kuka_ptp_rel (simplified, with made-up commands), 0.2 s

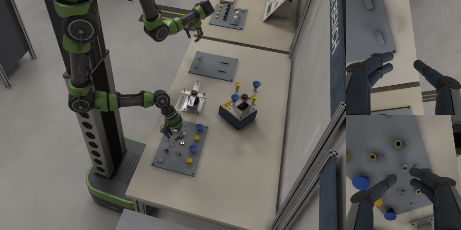R joints -30 -17 103 -32 -60 -124, 377 -109 67, 0 0 -100, -96 28 0, 22, tips 0 -20 145, 12 19 146, -12 19 147. L joints 59 8 86 -39 -105 -78, 237 609 121, -1 0 -100, -97 22 1, 36, tips 0 27 145, 12 -26 147, -12 -26 146. Torso joints 841. Base. Camera 709 -1020 1374, -22 61 -76, 94 35 1

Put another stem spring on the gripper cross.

R: PTP_REL {A1 -0.05, A2 0.07, A3 -0.60, A4 -0.21, A5 0.43, A6 0.39}
R: GRIP(22.1)
L: GRIP(35.7)
